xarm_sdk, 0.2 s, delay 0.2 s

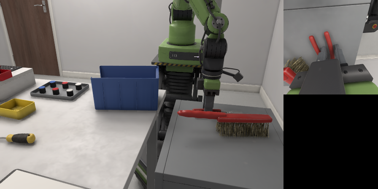R 420 145 -3, -1 0 -100, -99 -12 1, 27. Camera 1198 106 380, -88 -24 -40, -26 97 -1
arm.set_servo_cartesian([419.7, 145.3, -2.9, 179.7, 0.0, -83.1])
arm.set_gripper_position(249)

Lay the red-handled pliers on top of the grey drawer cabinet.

arm.set_servo_cartesian([413.6, 142.9, 70.3, 179.7, 0.0, -83.1])
arm.set_gripper_position(610)
